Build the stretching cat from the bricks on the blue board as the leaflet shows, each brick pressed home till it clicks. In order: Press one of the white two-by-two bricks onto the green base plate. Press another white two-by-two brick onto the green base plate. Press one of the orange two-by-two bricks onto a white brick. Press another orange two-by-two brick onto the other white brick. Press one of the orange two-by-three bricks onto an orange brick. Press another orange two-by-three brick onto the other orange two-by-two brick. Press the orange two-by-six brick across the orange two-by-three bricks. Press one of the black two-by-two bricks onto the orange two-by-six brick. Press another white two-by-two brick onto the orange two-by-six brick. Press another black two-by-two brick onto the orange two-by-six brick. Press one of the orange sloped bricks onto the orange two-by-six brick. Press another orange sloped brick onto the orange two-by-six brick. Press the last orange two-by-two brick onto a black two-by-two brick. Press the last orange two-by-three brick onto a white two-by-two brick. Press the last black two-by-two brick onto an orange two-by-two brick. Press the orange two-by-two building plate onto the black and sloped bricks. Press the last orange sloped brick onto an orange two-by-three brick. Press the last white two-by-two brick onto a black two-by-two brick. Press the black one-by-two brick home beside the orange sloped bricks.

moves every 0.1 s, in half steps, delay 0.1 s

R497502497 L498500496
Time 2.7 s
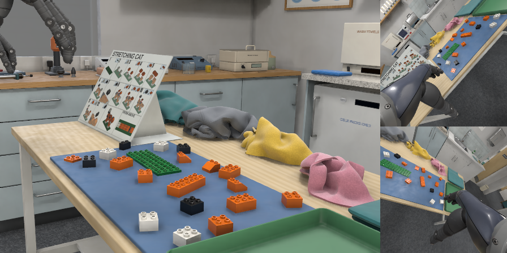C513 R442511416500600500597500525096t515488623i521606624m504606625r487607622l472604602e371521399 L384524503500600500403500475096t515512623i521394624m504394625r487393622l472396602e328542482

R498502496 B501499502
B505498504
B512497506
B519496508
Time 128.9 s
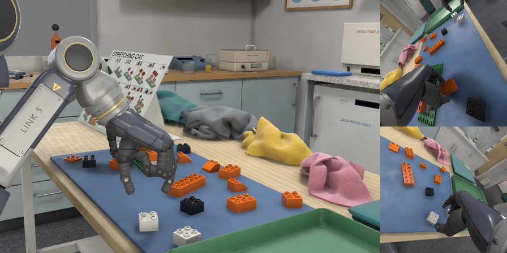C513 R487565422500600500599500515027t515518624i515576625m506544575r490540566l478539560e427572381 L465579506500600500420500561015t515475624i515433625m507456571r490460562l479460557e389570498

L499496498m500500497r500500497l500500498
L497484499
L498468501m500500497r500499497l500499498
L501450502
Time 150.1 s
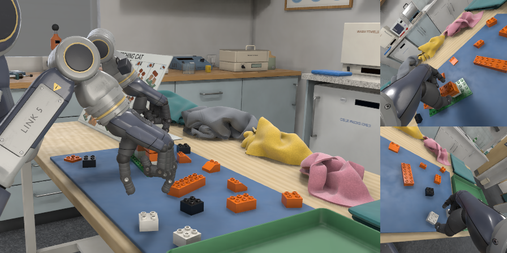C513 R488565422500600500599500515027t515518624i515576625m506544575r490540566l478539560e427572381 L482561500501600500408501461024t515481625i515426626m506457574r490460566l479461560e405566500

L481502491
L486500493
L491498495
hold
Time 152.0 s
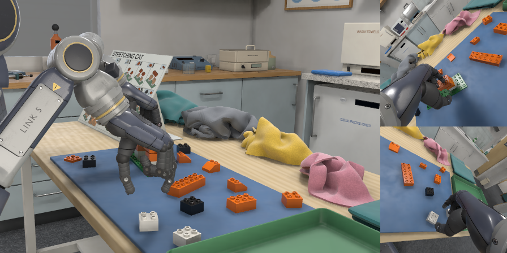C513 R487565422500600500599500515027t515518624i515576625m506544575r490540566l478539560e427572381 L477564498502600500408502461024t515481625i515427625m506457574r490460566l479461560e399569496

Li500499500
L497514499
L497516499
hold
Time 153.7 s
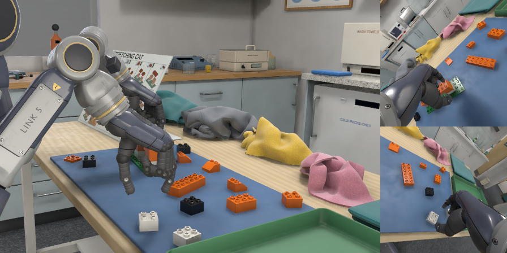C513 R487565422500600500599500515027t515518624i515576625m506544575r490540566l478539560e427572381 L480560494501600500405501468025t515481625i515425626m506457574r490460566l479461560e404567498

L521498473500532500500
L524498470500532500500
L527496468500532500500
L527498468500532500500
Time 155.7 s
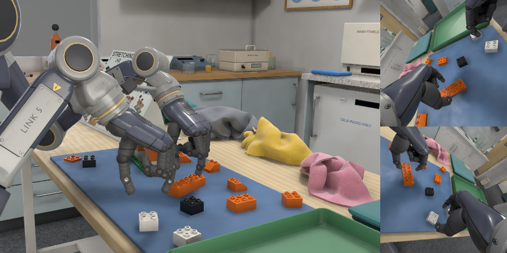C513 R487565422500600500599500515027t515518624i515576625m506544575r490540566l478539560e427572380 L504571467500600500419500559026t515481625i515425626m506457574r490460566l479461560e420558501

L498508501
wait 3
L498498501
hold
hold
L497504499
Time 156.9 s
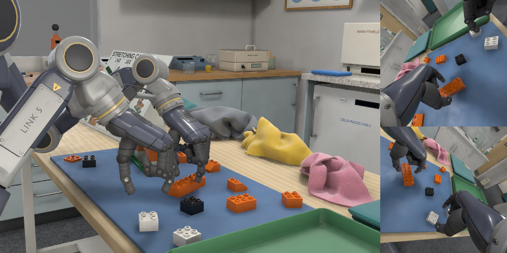C513 R488565422500600500599500515027t515518624i515576625m506544575r490540566l478539560e427572380 L504575468500600500419500559026t515481625i515425626m506457574r490460566l479461560e418560501

L498518501
L498512501
L498508501
hold
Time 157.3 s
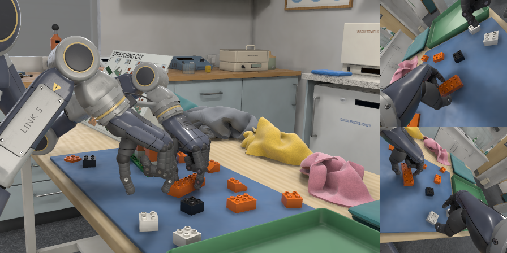C513 R487565422500600500599500515027t515518624i515576625m506544575r490540566l478539560e427572380 L504579468500600500419500559026t515481625i515425626m506457574r490460566l479461560e416561500

hold
Lt500495500i500506500
Lt500487500i500513500
Li500514500
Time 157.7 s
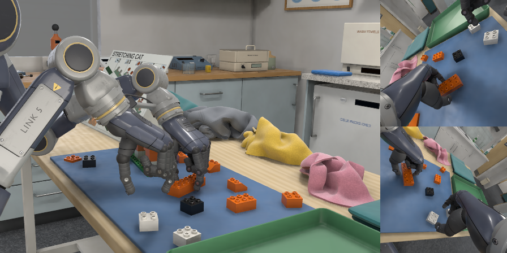C513 R487565422500600500599500515027t515518624i515576625m506544575r490540566l478539560e427572380 L504579468500600500419500559024t515480625i515426626m506457574r490460566l479461560e416561500

Lt500491500i500505499
Lt501496499i501506498m500500499l500500499
Lt501492497i502510496m500500497r500500497l501500498
Lt501490497i502512497l501500497
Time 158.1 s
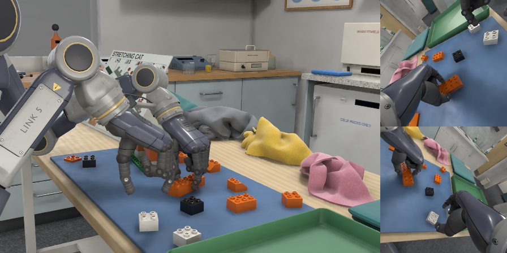C513 R487565422500600500599500515027t515518624i515576625m506544575r490540566l478539560e427572380 L504579468500600500419500559015t515475625i515432626m506457574r490460566l479461559e416561500

Lt501489497m500500497r500500497
Lm500500497r500500497l501500497
Lm500500497r500500497
hold
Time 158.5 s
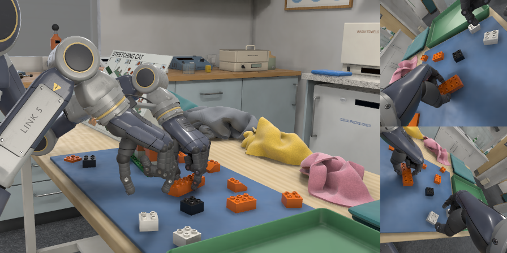C513 R487565422500600500599500515027t515518624i515576625m506544575r490540566l478539560e427572380 L504579468500600500419500559015t515475625i515433626m507457570r490460561l480461556e416561500

Lm500500497r500500497l500500498
L499484498
L499464498m500500497r500499497l500499498
L498444496
L497428497m500499497l500499499
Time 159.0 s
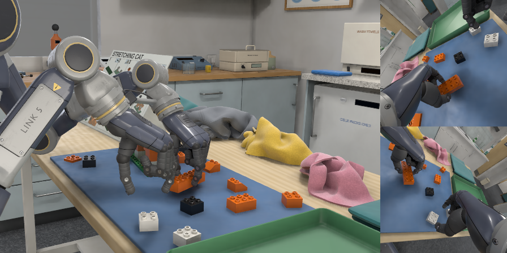C513 R488565422500600500599500515027t515518624i515576625m506544575r490540566l478539560e427572380 L504576468501600500419501559015t515475624i515433626m507457566r491460558l479461553e418560501

L492424506
L488430516501496502500r499499499l500499499
L485454526501484502500
L483478532500474500500e490502513
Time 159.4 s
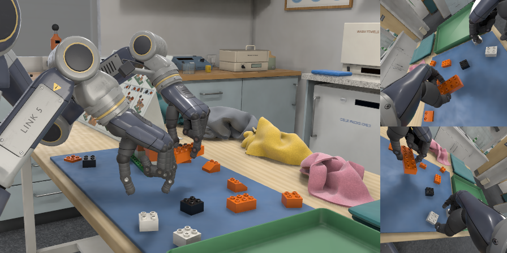C513 R488565422500600500599500515027t515518624i515576625m506544575r490540566l478539560e427572380 L503560469500600500418500558016t515475624i515433626m507456563r490459557l479459552e424555503

L477492537500470500500r500498499l500499499
L473498543500468500500
L471500544500468500500
L471502544500468500500
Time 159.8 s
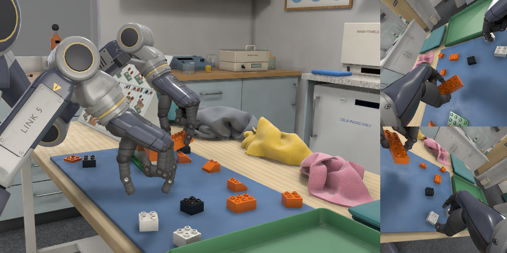C513 R487565422500600500599500515027t515518624i515576625m506544575r490540566l478539560e427572380 L498557477500600500408500538016t515475624i515433626m507456563r490457556l478458551e420557505

L474502545502468499500
L475502546502470499500
L473500547500470500500
L473500547501468502500
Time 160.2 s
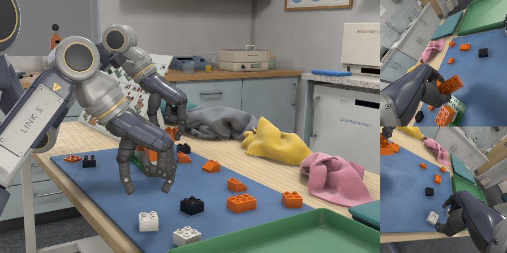C513 R487565422500600500599500515027t515518624i515576625m506544575r490540566l478539560e427572381 L492558488501600500401501515016t515475624i515433626m507456563r490457556l478458550e413561504

L473498547501468502500
L472498545500468500500
L472498545500468500500
L473498543500470500500
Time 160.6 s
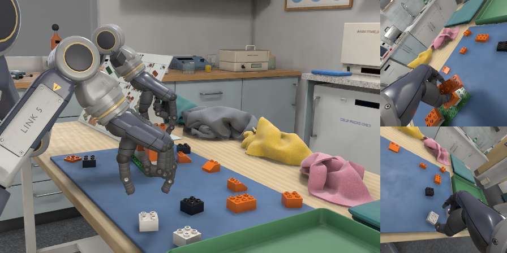C513 R487565422500600500599500515027t515518624i515576625m506544575r490540566l478539560e427572381 L487558498501600500401501490016t515475624i515433626m507456563r490457556l478458550e409563504

L478498538502470499500
L482500532503472501500
L485500526501476502500
L487500521500482500500
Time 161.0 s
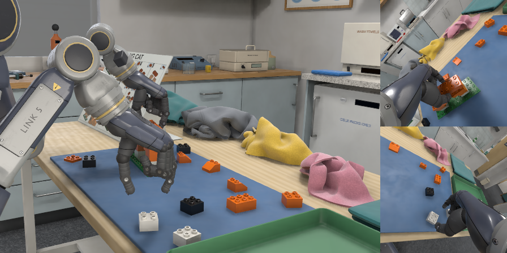C513 R487565422500600500599500515027t515518624i515576625m506544575r490540566l478539560e427572381 L482558507501600501406501467016t515475624i515433626m507456563r490457556l478458550e406565503

L490506517
L491510515
L493512510
L497510503
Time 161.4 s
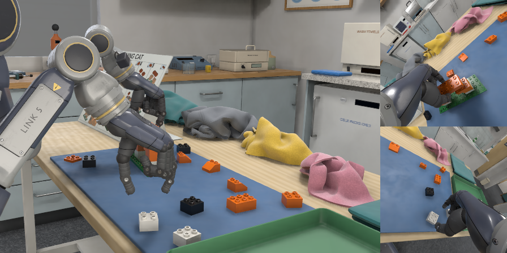C513 R487565422500600500599500515027t515518624i515576625m506544575r490540566l478539560e427572381 L480559511501600500409501460016t515475624i515433626m507456563r490457556l478458550e404566502

L500508500
L499506498
hold
hold
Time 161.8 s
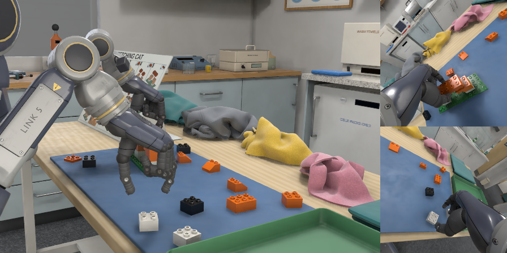C513 R487565422500600500599500515027t515518624i515576625m506544575r490540566l478539560e427572381 L480561512500600501409501460016t515475624i515433626m507456563r490457556l478458550e402567502

L497498499
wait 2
L497500499
L496502500
L496502500
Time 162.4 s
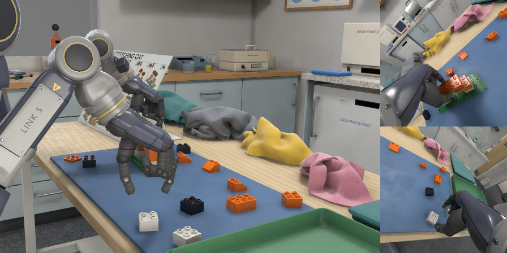C513 R487565422500600500599500515027t515518624i515576625m506544575r490540566l478539560e427572381 L479562512500600501408501460016t515475624i515433626m507456563r490457556l478458550e402567501

hold
L499502498
L500504500
L499504498
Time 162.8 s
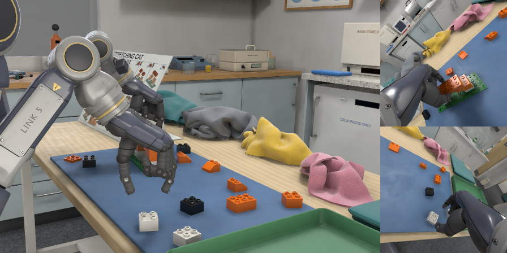C513 R487565422500600500599500515027t515518624i515576625m506544575r490540566l478539560e427572381 L479562512501600501408501460016t515475624i515433626m507456563r490457556l478458550e401567501

L497504499
hold
hold
hold
L497506499
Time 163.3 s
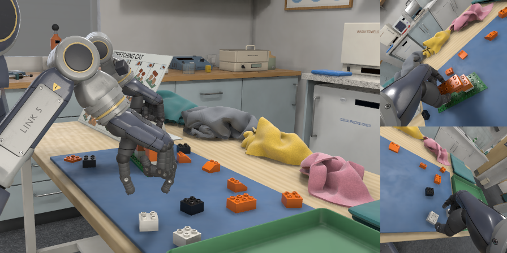C513 R487565422500600500599500515027t515518624i515576625m506544575r490540566l478539560e427572381 L479563512501600501408501460015t515475624i515433626m507456563r490457556l478458550e401567501

hold
L497506499
Lt501492498i501508498
Lt500497500i500503500
Lt500501500i500499500
Lt500502500i500498500
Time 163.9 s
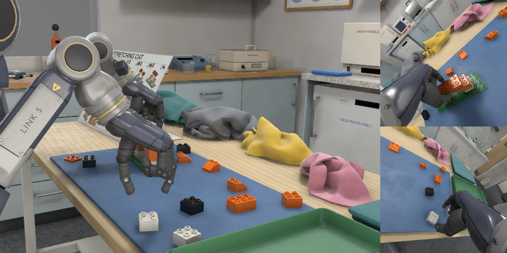C513 R487565422500600500599500515027t515518624i515576625m506544575r490540566l478539560e427572381 L479563512501600501408501460016t515475624i515433626m507456563r490457556l478458550e401567500

Lt500503500i500497500
Lt500504500i500496500
Li500495500m500501505r500502504l500502504
Lm500500506l500501503
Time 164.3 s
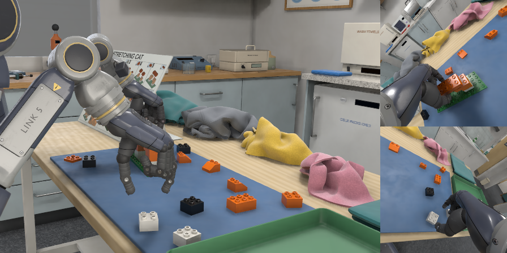C513 R487565422500600500599500515027t515518624i515576625m506544575r490540566l478539560e427572381 L479564512500600501408501460021t515478624i515429626m507456563r490457556l478458550e400568500

Li500499500m500500506r500502507l501502505
Lm500500506
L499498498r500500504l500500502
L499490498m500500503r500500502l500500502
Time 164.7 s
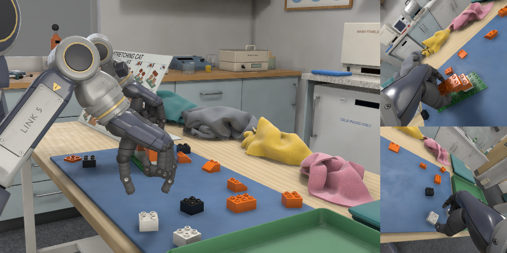C513 R487565422500600500599500515027t515518624i515576625m506544575r490540566l478539560e427572381 L479564512501600501408501460024t515480624i515426626m507456571r490460563l479461556e400568500

L497482499r500500502l500501502
L497474499r500500502l501501503
L497468499l500500502
L489472494
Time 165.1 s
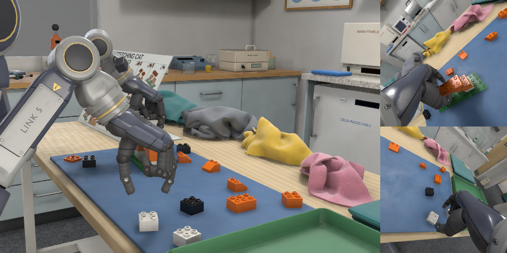C513 R487565422500600500599500515027t515518624i515576625m506544575r490540566l478539560e427572381 L479560512501600501408501460024t515480624i515426626m507456574r490460565l479461559e403566502

L480480489
L475488489
L474496490499502503500
L479500492
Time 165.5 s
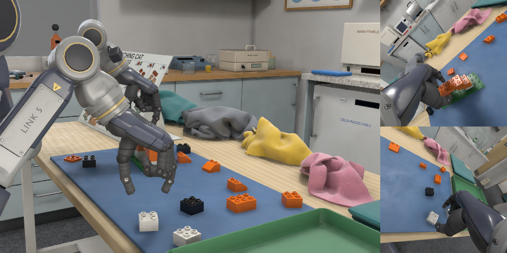C513 R487565422500600500599500515027t515518624i515576625m506544575r490540566l478539560e427572381 L476556510501600501408501460024t515480624i515426626m507456574r490460566l478461560e404566503

L486500493
hold
hold
L497498499
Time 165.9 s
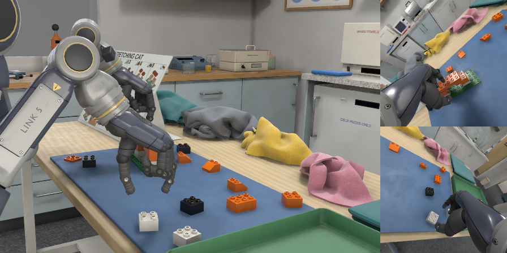C513 R487565422500600500599500515027t515518624i515576625m506544575r490540566l478539560e427572381 L472556509500600500408500460024t515480624i515426626m507456574r490460566l478461560e403566502

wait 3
L498502501
L500508500
L499512498
L499514498
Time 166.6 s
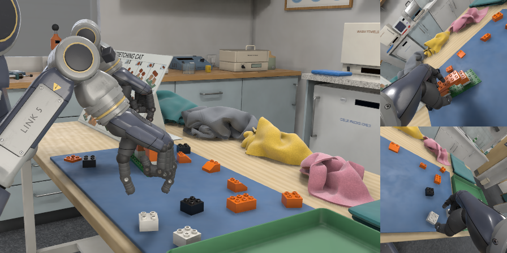C513 R487565422500600500599500515027t515518624i515576625m506544575r490540566l478539560e427572381 L472557509499600500408500460024t515480624i515426626m507456574r490460566l478461560e402567501

L498512501
L498512501
L497518499
L497522499i500499500
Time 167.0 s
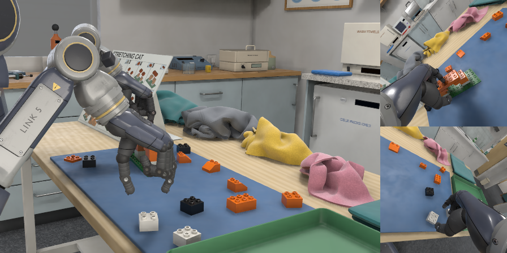C513 R487565422500600500599500515027t515518624i515576625m506544575r490540566l478539560e427572381 L473558509500600500408501461024t515480624i515427626m507456574r490460566l478461560e400568500

L496526500i500499500
L496528500
L496526500
L496528500i500498501
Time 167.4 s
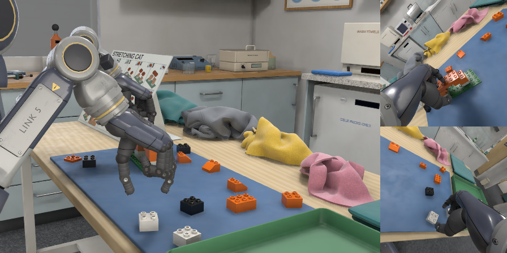C513 R487565422500600500599500515027t515518624i515576625m506544575r490540566l478539560e427572381 L473559509503600501408503461024t515480624i515427625m507456574r490460566l478461560e398568499

L496528500
L496528500
L496530500
L496532500i500497502
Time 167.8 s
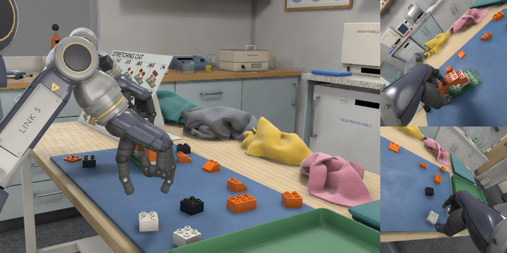C513 R487565422500600500599500515027t515518624i515576625m506544575r490540566l478539560e427572381 L473560509504600502408504461024t515480624i515427624m507456574r490460566l478461560e398569498

hold
hold
hold
L496512500i501496501
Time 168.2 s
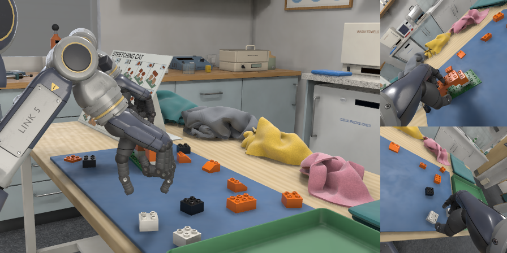C513 R487565422500600501599500515027t515518624i515576625m506544575r490540566l478539560e427572381 L473560509505600502408505461023t515480624i515428625m507456574r490460566l478461560e397569498

L494492501
L493482499
L484476494499502503500
L460478489500508500500i499502500
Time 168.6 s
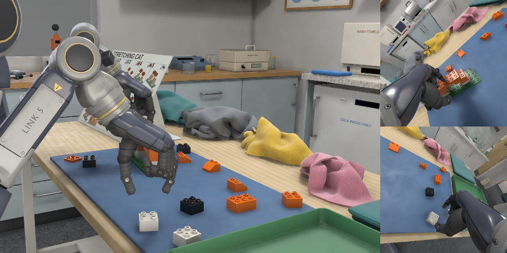C513 R488565422499600500599500515027t515518624i515576625m506544575r490540566l478539560e427572381 L472557509500600500408500461025t515480624i516424626m507456574r490460566l478461560e401568500

L438486488500512500500
L428496491500516500500
L426502492500516500500t500501500i500500499
L426506487498518501500
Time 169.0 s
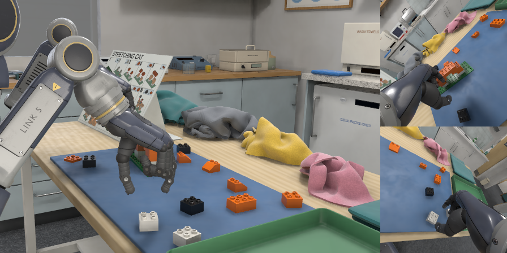C513 R487565422500600500599500515027t515518624i515576625m506544575r490540566l478539560e427572381 L460555507501600501405501469025t515480624i515426626m507456574r490460566l478461560e395569498

L429512484498518501500
L447534489500512500500
L467556495
L482558499
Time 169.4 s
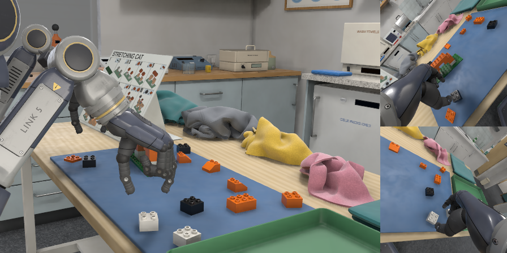C513 R487565422500600500599500515027t515518624i515576625m506544575r490540566l478539560e427572381 L445561504501600500402501480025t514481624i515425625m507456574r490460566l478461560e382573486

L492550501501500502500
L498538501
L498528501
L498518501
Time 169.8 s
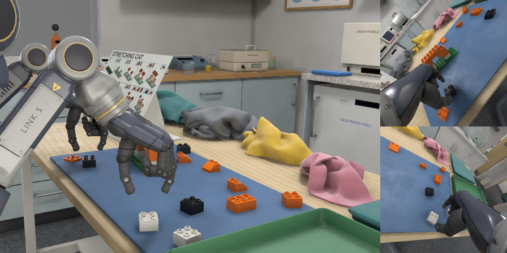C513 R487565422500600500599500515027t515518624i515576625m506544575r490540566l478539560e427572381 L444571504500600500402500481025t514481624i515425625m507456574r490460566l478461560e372572472

L497512499
hold
hold
hold
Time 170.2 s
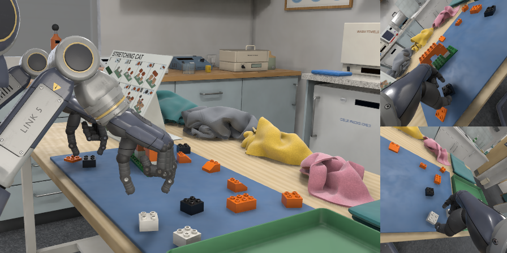C513 R487565422500600500599500515027t515518624i515576625m506544575r490540566l478539560e427572381 L444573504500600500402500480025t514481624i515425625m507456574r490460566l478461560e369571469

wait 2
L499504498
L499508498
L500514500
L503518501
L502518499
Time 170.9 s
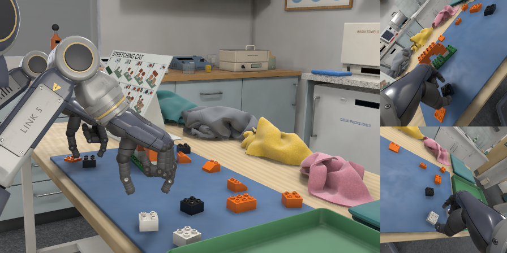C513 R487565422500600500599500515027t515518624i515576625m506544575r490540566l478539560e427572381 L444575504500600500402500480025t514481624i515425625m507456574r490460566l478461560e368571467

L499516498
L499510498
L499506498
hold
